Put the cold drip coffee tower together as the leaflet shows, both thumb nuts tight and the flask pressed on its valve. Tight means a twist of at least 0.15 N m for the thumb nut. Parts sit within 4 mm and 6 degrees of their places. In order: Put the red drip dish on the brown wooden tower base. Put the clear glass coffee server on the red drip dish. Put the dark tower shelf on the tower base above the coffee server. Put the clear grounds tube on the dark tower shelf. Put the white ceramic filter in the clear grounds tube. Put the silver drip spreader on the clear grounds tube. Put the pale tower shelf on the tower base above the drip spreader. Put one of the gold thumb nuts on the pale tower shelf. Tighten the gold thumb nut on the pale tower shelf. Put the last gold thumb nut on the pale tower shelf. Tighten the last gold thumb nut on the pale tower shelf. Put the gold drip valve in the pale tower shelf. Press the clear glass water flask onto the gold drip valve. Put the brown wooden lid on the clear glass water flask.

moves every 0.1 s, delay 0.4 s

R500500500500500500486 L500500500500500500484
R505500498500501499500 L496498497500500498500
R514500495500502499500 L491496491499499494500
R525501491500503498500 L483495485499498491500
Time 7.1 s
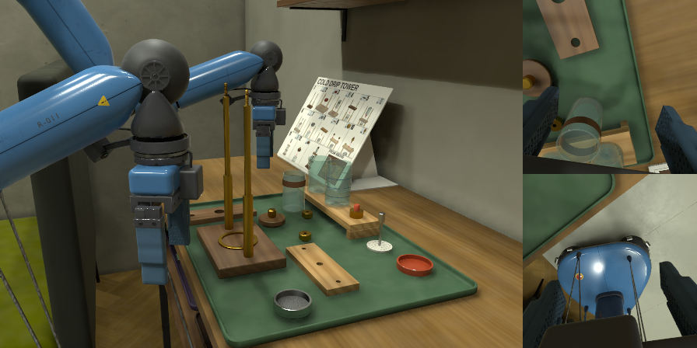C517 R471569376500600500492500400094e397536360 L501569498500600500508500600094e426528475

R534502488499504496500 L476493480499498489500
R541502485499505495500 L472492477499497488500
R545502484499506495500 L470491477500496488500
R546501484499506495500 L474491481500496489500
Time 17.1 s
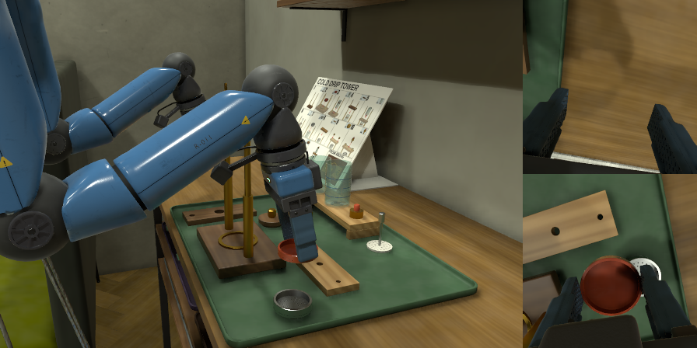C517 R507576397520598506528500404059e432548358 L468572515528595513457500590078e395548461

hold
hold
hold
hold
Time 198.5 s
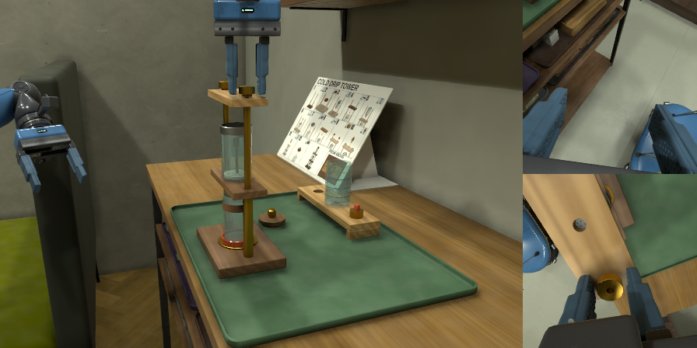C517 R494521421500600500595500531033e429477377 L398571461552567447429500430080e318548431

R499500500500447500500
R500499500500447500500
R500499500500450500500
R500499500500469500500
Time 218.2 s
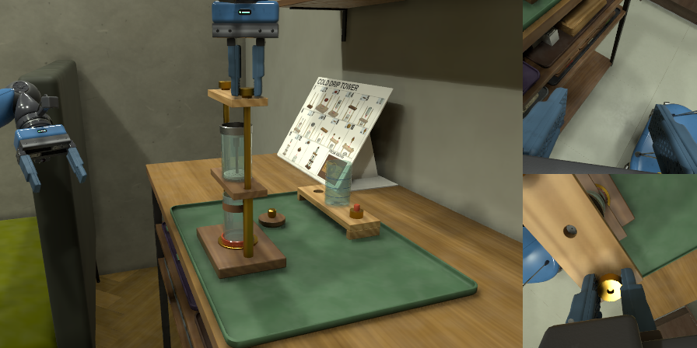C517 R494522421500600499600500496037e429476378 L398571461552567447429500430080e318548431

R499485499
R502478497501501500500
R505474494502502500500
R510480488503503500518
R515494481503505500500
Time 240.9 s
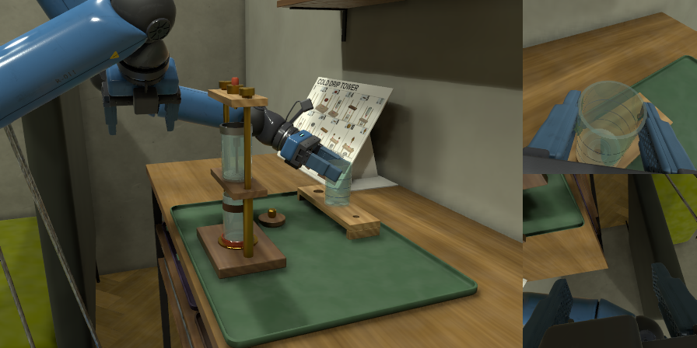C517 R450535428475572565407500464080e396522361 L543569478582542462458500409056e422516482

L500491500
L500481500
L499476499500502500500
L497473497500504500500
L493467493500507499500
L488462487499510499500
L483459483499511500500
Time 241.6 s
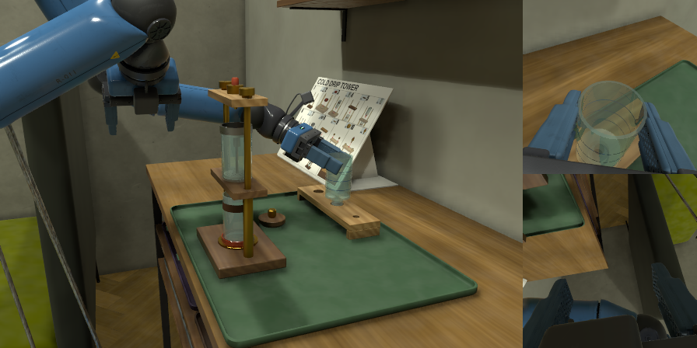C517 R451535428475572565407500464080e396522361 L543563478582543461457500410056e420517482

L481458481500510500500
L479459479500509500500
L477459478499509499500
L476459477499509499500
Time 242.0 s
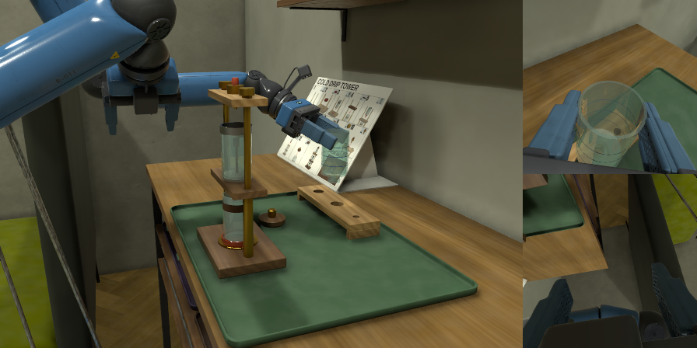C517 R451535428475572565407500464080e396522361 L537544472575542450445500417056e416519481

L477460477500509500500
L477460477500509500500
L477460477499509500500
L476461477499510500500
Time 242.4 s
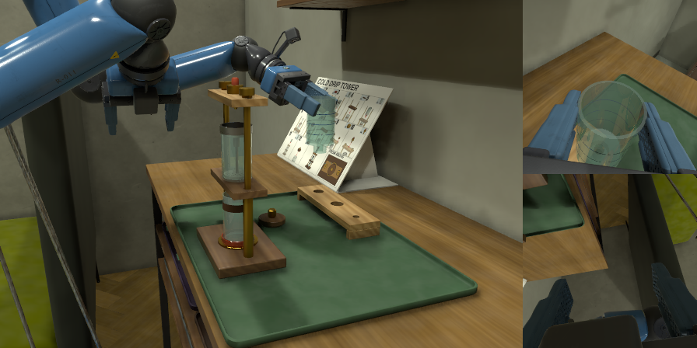C517 R450535428475572565407500464080e396522361 L527526462569542441434500425056e411521479

L475461477499510499500
L473460477499511499500
L472461477500512500500
L470464476500513500500
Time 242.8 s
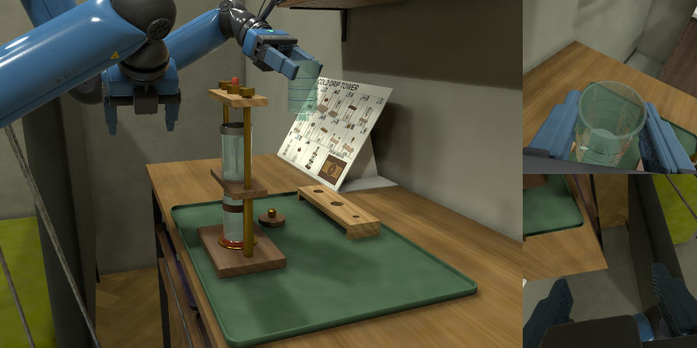C517 R451535428475572565407500464080e396522361 L518511453561542433426500433056e411521478

L468468476499514500500
L466478477499513500500
L465488478500512500500
L473501484500511500500
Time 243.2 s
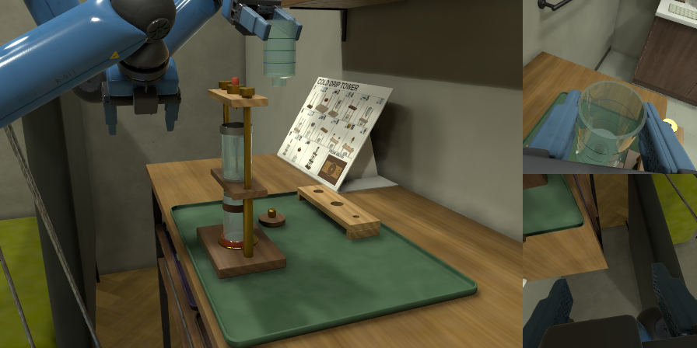C517 R450535428475572565407500464080e396522361 L504493442547542422414500448056e415519478

L484509491500508500500
L493507496500504500500
L498502499500502500500
hold
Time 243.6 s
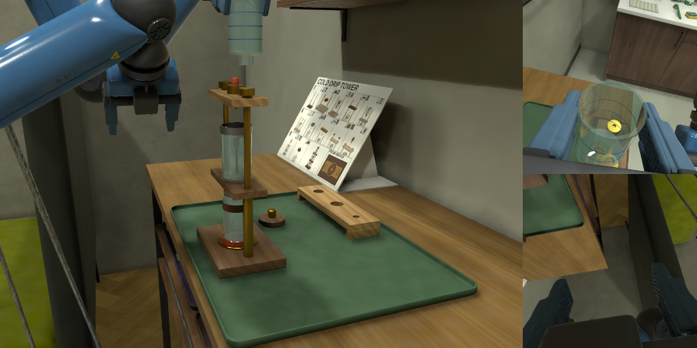C517 R450535428475572565407500464080e396522361 L492489434535542416408500461056e414520476

hold
L500500499
L499502499
L499504500
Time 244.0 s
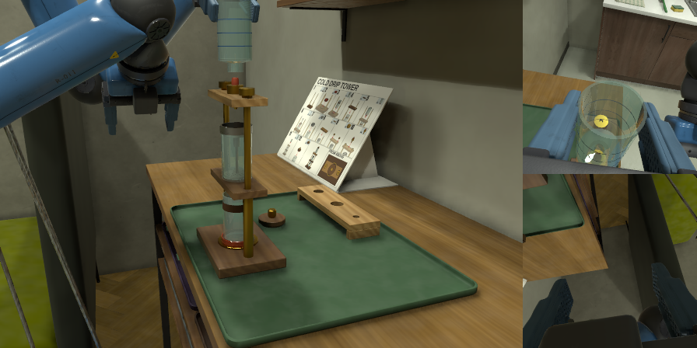C517 R451535428475572565407500464080e396522361 L490491433531542415406500465056e413520476

L500505500
L500506500
L500505500
L500505500
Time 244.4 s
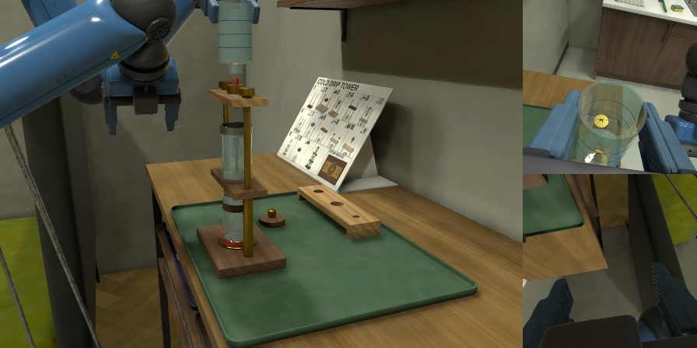C517 R450535428475572565407500464080e396522361 L490493433531542415406500465056e412521476

L500505500
L499505500
L499505500
L500505500
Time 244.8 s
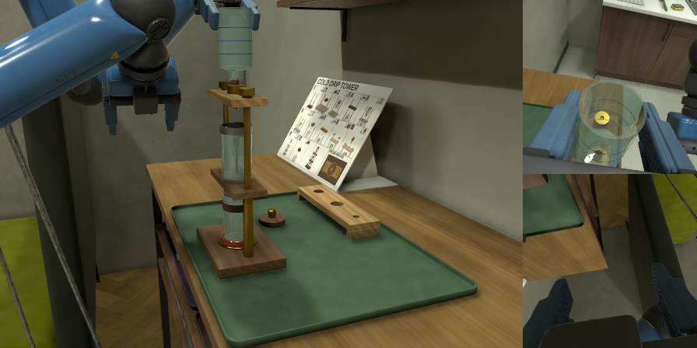C517 R451535428475572565407500464080e396522361 L490495433531542415406500465056e410521476

L500506500
L500500500500500500500
hold
hold
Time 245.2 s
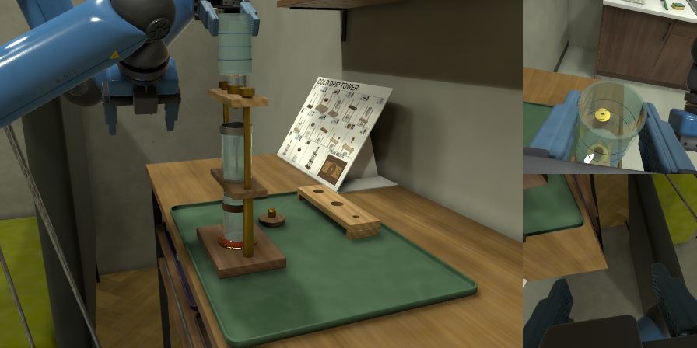C517 R450535428475572565407500464080e396521361 L490497433532542415406500465056e409522476

hold
hold
hold
hold
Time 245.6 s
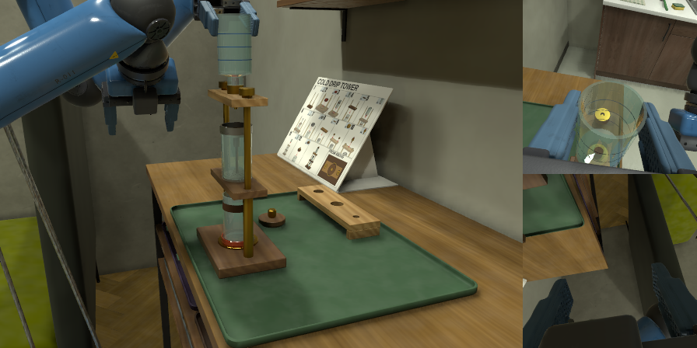C517 R451535428475572565407500464080e396522361 L490497433531542415406500465056e409522476

L500499499
L500498499
L500497500
L500496500500500500500
hold
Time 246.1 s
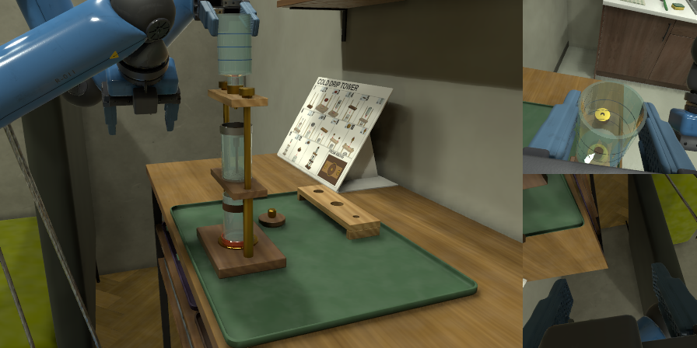C517 R450535428475572565407500464080e396522361 L490497433532542415406500465056e409522476

hold
hold
L500500500
L500501500
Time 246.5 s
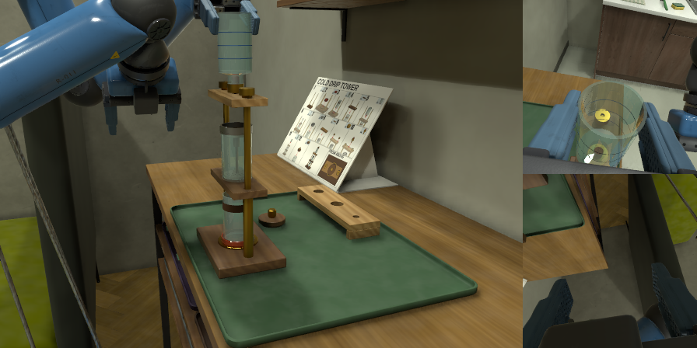C517 R451535428475572565407500464080e396522361 L490496433531542415406500465056e410521476

L499502500
L499502500
hold
L500500500500500500520
hold
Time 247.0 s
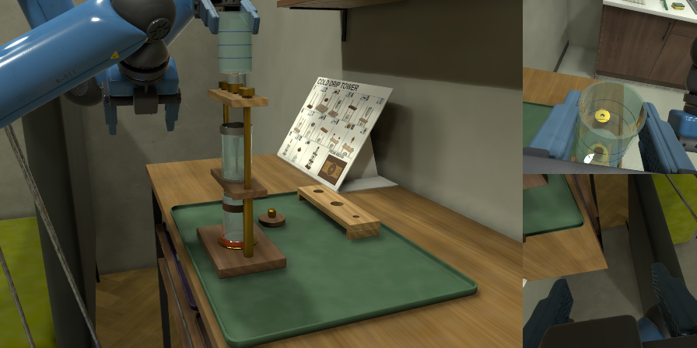C517 R451535428475572565407500464080e396522361 L490496433531542415406500465056e409521476

hold
hold
hold
hold
L499499502
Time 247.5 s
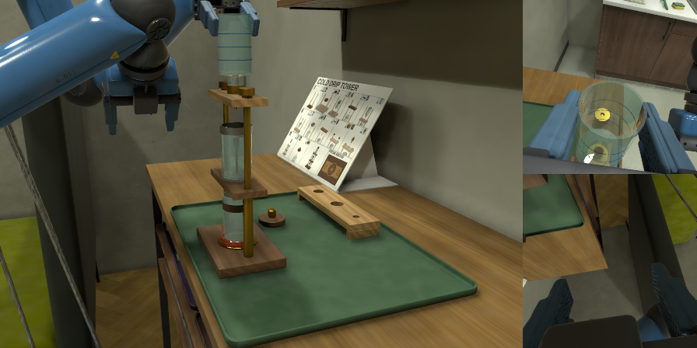C517 R450535428475572565407500464080e396522361 L490497433531542415406500465063e409522476

L496497509
L494494517
L492492524
L491491527
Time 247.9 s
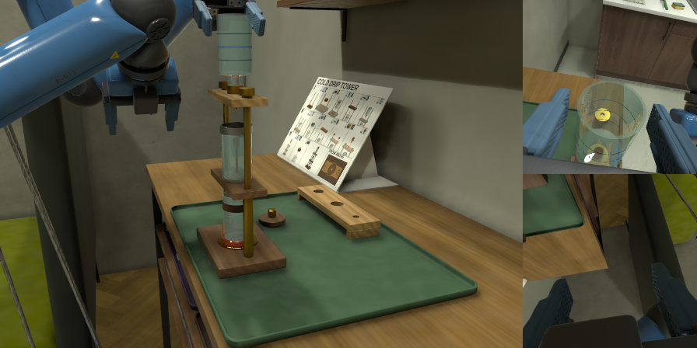C517 R450535428475572565407500464080e396522361 L490497433531542415406500465076e409522476

L493496524500499500500
L496504520500497500500
L499516520500497500500
L502527522500497500500
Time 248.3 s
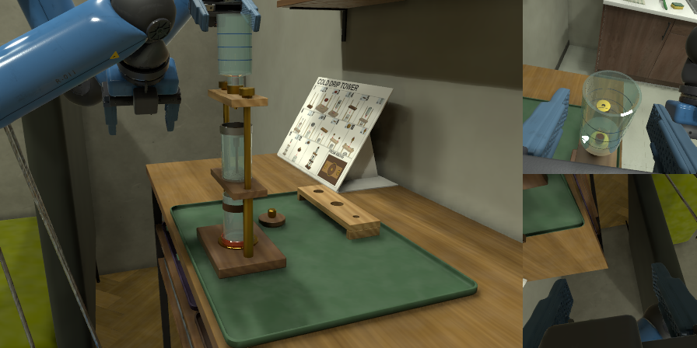C517 R450535428475572565407500464080e396522361 L486493443532542415406500465076e409521479

L505536525500496501500
L506541526500495501470
L506544525501496500500
L507544523501496500500
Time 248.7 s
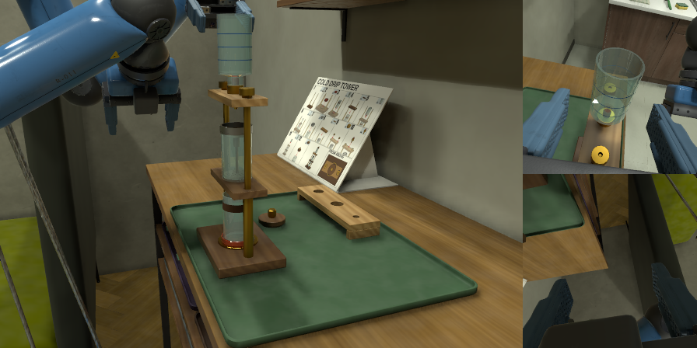C517 R450535428475572565407500464080e396522361 L485498451535542416408500462076e404523480

L507545521500495500500
L506545519500494500500
L506547516501493500500
L508548514501491500500
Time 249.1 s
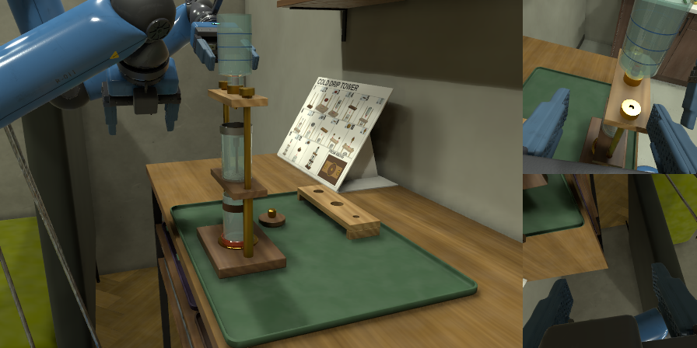C517 R450535428475572565407500464080e396522361 L488519464540542419411499455060e398524479

L509548510500490500500
L510549506500490500500
L512549504501491500500
L513548503501493500500
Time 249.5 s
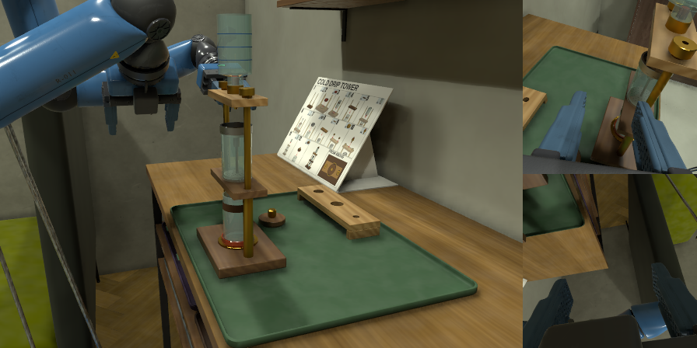C517 R450535428475572565407500464080e396522361 L491540471549542423416500446046e393525478

L514545502500494500500
L515542499500495500500
L512533497501497500500
L509522496
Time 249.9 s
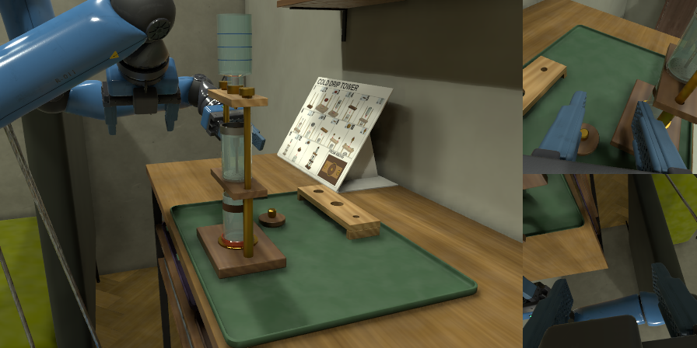C517 R450535428475572565407500464080e396522361 L496562474558542430423500436046e392525478

L505511496
hold
hold
hold
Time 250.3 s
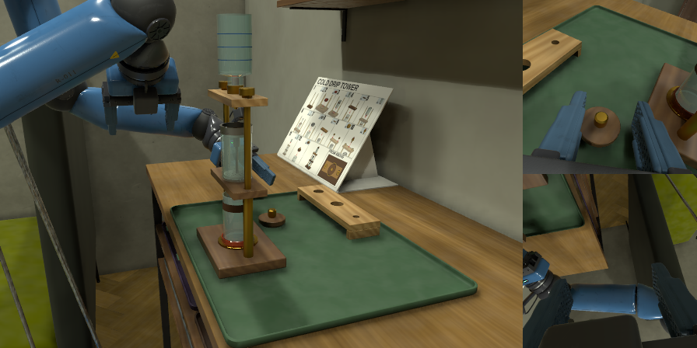C517 R451535428475572565407500464080e396522361 L501577473561542433426500432046e398524480

hold
hold
L503506498500499500500
L505512495
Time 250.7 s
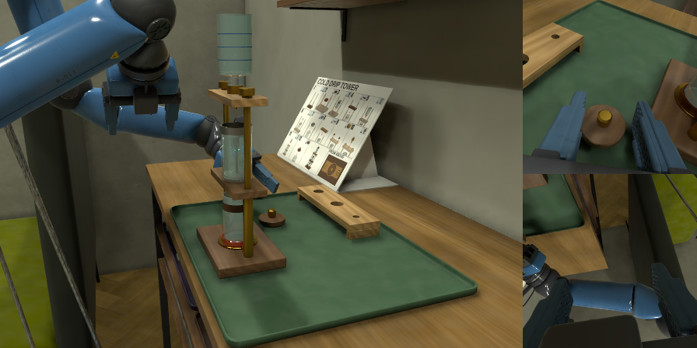C517 R450535428475572565407500464080e396522361 L502578472561542433426500432046e399524480

L507516492
L508517492
L507515494
L504511495
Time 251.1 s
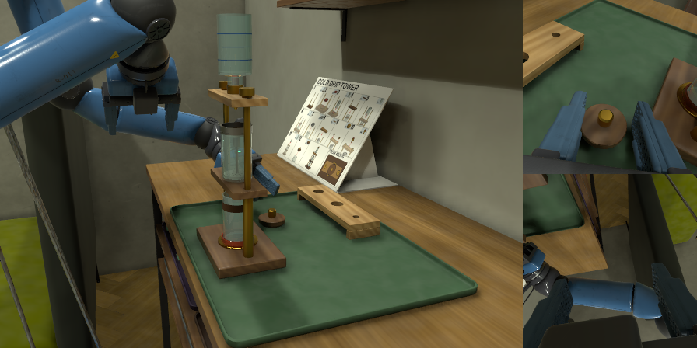C517 R450535428475572565407500464080e396522361 L503581471562542434427500432046e400523480

L502505497
hold
hold
L499500501500500501460
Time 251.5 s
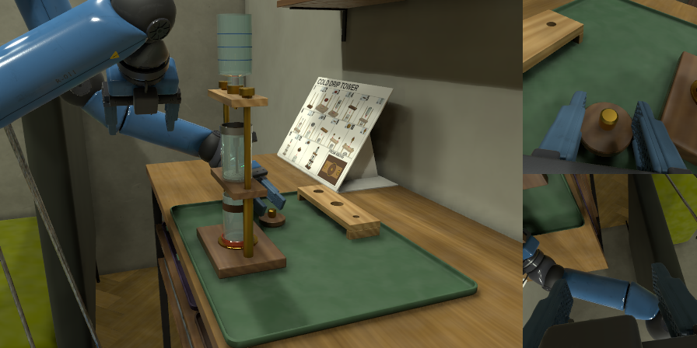C517 R451535428475572565407500464080e396522361 L506588468562542434427500432046e406522482

L500500501500500501460
L500500500500500500460
hold
hold
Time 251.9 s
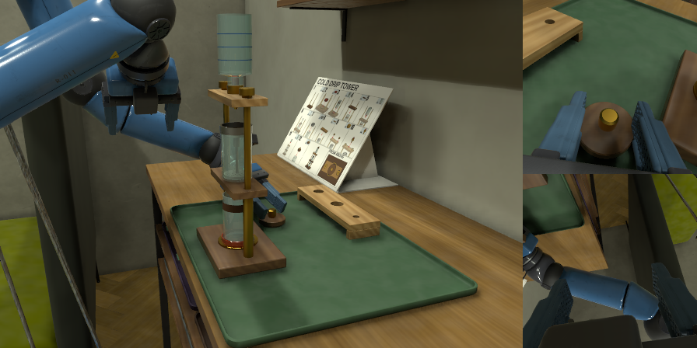C517 R450535428475572565407500464080e396522361 L506588468562542434427499432046e406522482

L500499500500500500470
hold
hold
hold
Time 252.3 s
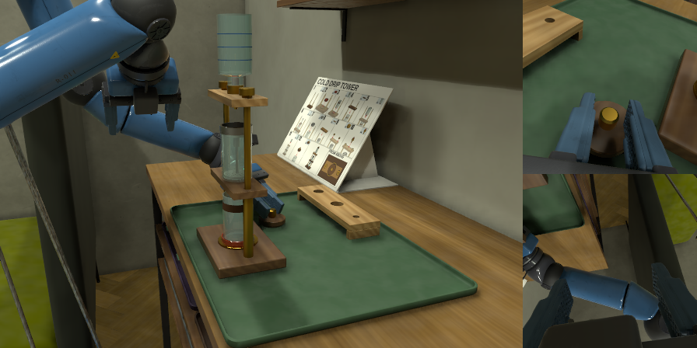C517 R451535428475572565407500464080e396522361 L506588468562542434427499432017e406522482

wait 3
L500491500
L500480500
L499473499500502500500
L498467497500504500500
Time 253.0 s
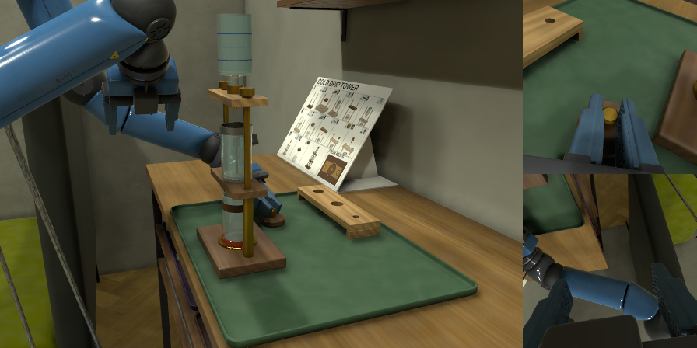C517 R451535428475572565407500464080e396522361 L506588468562542434427499432017e406522482

L498459496500505499500
L499453494499506499500
L500450493499506500500
L500449492499505500500
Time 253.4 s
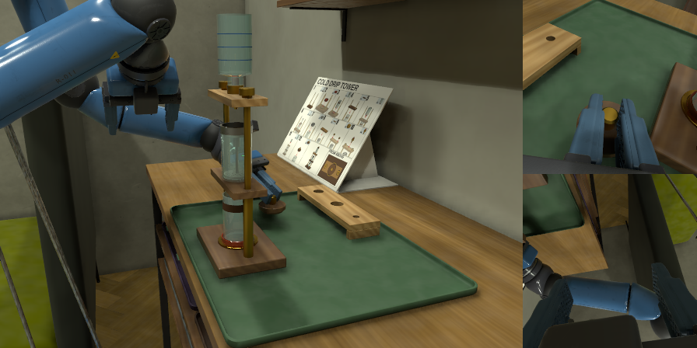C517 R450535428475572565407500464080e396522361 L506576468560543432425500434017e401523480

L500449491499505500500
L499450490500504500500
L500449490500504499500
L500449490499503499500
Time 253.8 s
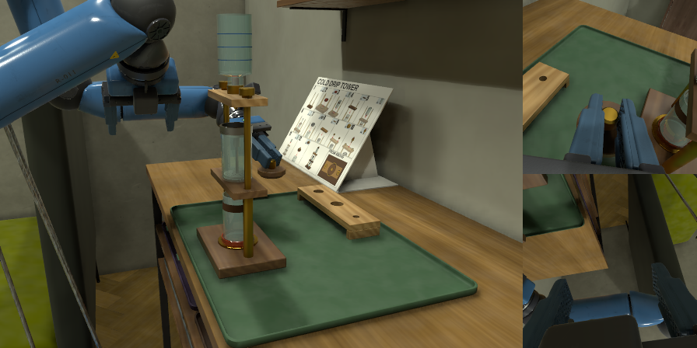C517 R451535428475572565407500464080e396522361 L506552464554542427420499441017e399524479

L500449490499502500500
L501449491499502500500
L502450491
L502450490499501499500
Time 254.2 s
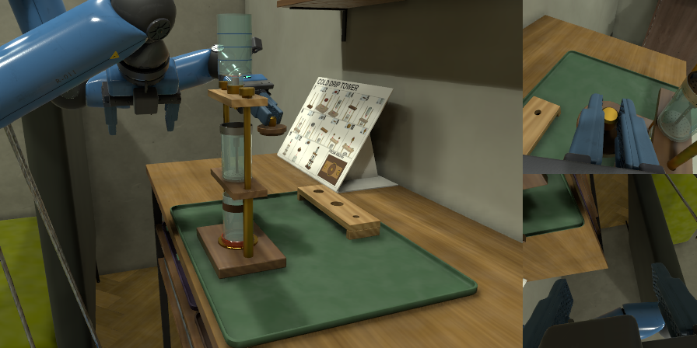C517 R450535428475572565407500464080e396522361 L505529460550542425417500444017e402523479

L501450489
L500450489499501500500
L497450487499502500500
L493451483
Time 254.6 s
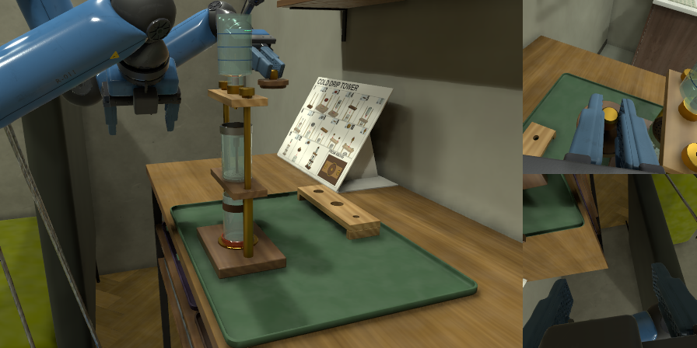C517 R451535428475572565407500464080e396522361 L506507456549541423416500446017e409521480

L487457478500503499500
L479466473500505499500
L472480469500508500500
L469493469500510501500
